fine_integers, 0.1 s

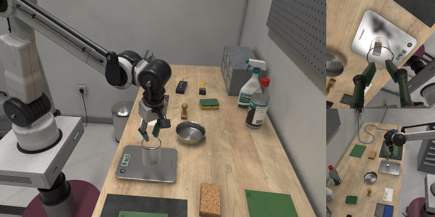R 569 -137 1028, -9 13 -99, -77 -64 -1, 25. Camera 666 -751 1558, -7 83 -56, 100 10 1
56896,-13703,102805,-27692,13018,2092,2541

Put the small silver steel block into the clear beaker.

55868,-13499,107505,-27646,13046,-1,6032
